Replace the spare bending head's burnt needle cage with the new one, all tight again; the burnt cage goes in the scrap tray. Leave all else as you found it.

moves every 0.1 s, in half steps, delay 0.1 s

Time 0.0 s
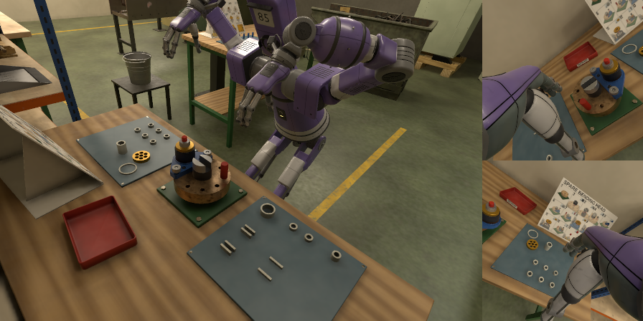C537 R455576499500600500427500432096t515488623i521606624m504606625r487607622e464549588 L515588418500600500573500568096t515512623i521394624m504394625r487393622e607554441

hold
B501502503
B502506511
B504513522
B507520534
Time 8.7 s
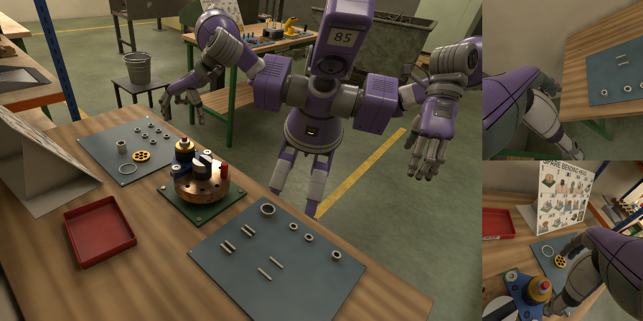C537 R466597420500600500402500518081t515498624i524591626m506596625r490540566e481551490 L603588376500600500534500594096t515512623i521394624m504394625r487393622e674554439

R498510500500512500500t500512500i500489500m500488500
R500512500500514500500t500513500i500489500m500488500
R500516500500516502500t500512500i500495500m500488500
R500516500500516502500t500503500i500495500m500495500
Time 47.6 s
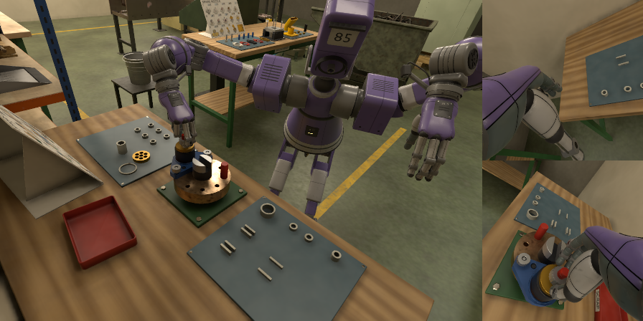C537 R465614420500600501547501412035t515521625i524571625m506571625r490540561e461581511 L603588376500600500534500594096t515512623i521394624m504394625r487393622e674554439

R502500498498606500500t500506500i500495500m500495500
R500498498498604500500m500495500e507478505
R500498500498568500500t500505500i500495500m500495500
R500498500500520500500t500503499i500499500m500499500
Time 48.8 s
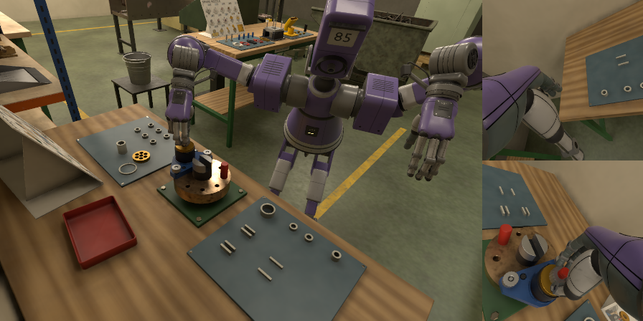C537 R465614420500600500495500400024t516527624i524566625m506566625r490540561e461581517 L603588376500600500534500594096t515512623i521394624m504394625r487393622e674553439

R500498500500448500500
R500498500500450500500r500501497
R500498498500450500500
R500498500500450500500
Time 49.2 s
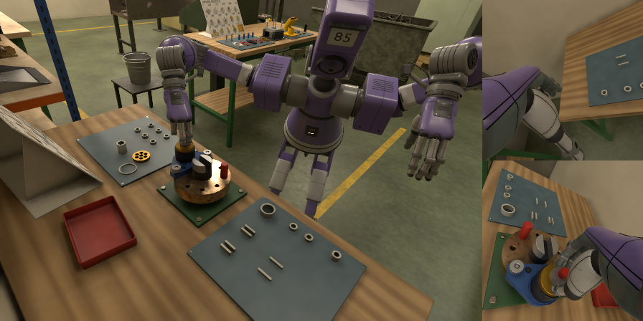C537 R465613420500600500532500405024t515527624i524566625m506566625r490541558e461581514 L603588376500600500534500594096t515512623i521394624m504394625r487393622e674553439

R500498500500450500500r500501499
R500498500500450500500
R500498498500460500500
R500498498500476500500
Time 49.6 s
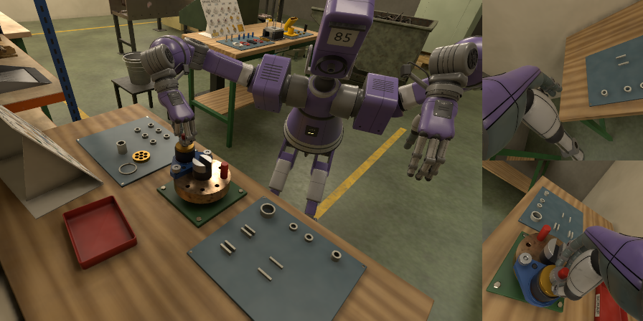C537 R465613420500600500563500423024t515527624i524566625m506566625r490542556e461579507 L603588376500600500534500594096t515512623i521394624m504394625r487393622e674553439

R500496500500488500500
R500494500
R500494500
hold
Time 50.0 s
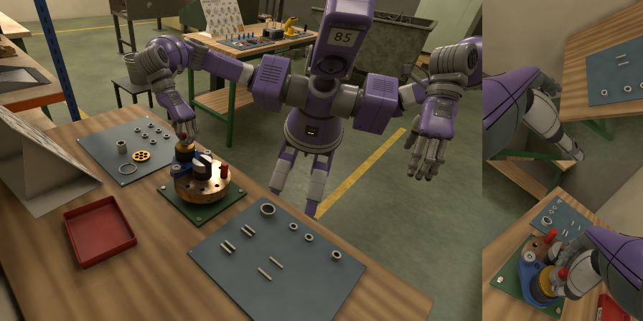C537 R465613420500600500572500431024t515527624i524566625m506566625r490542556e461578504 L603588376500600500534500594096t515512623i521394624m504394625r487393622e674553439

hold
hold
R500480500
R500456500
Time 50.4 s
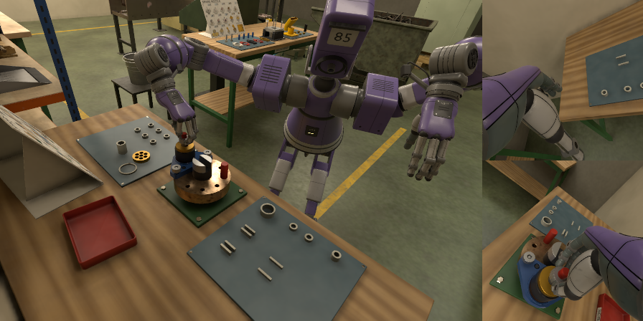C537 R465612420500600500572500431024t515527624i524566625m506566625r490542556e461578504 L603588376500600500534500594096t515512623i521394624m504394625r487393622e674553439

R500426500
R500408500500502500500
R495408503500508500500
R487426508500516500500
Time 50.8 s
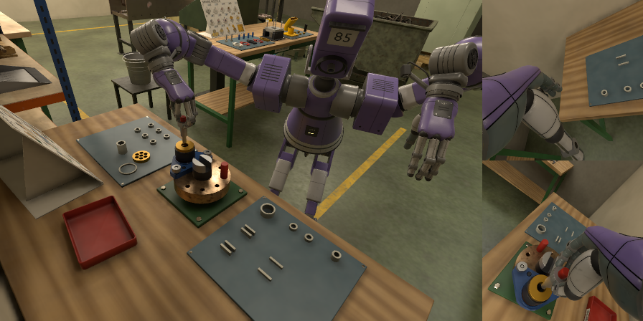C537 R465596420500600500571500430024t515527624i524566625m506566625r490542556e464572501 L603588376500600500534500594096t515512623i521394624m504394625r487393622e674553439

R467460518500524500500
R448490525500532500500
R435512532500538500500
R435518534500538500500
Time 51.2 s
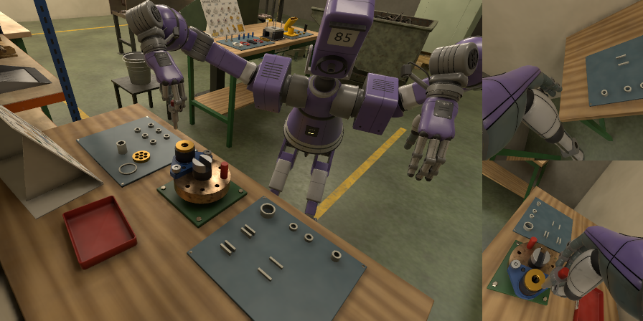C537 R457589424501600500556499417024t515527624i524566625m506566625r490542556e465570504 L603588376500600500534500594096t515512623i521394624m504394625r487393622e674553439

R435522534500538502500
R431526535502538502500
R429528535500538500500
R429526535500538500500
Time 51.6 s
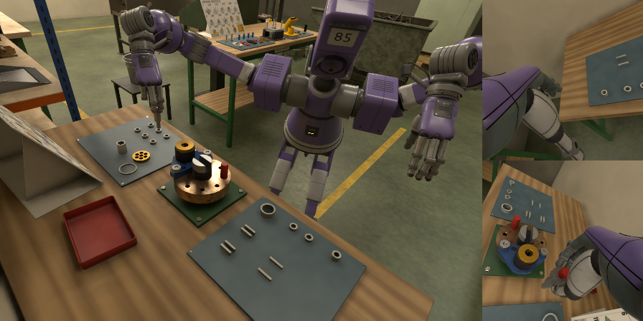C537 R443595431500600500531500405024t515527624i524566625m506566625r490542556e463575512 L603588376500600500534500594096t515512623i521394624m504394625r487393622e674554439

R428528537500538500500
R431528535500536502500
R431530533500536502500
R431534533502538500500
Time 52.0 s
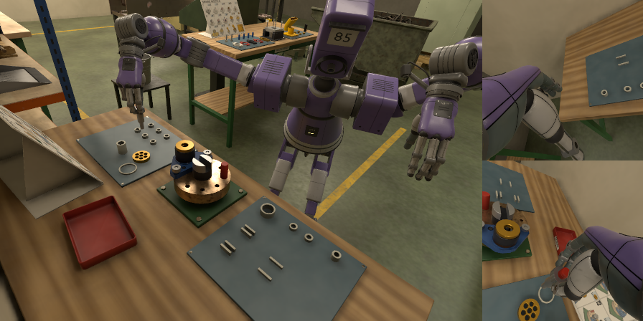C537 R427601439500600499504499400024t515527624i524566625m506566625r490542556e461581518 L603588376500600500534500594096t515512623i521394624m504394625r487393622e674554439

R435534534502538500500
R437538532500538502500
R442540528500538502500
R448544527500538500500
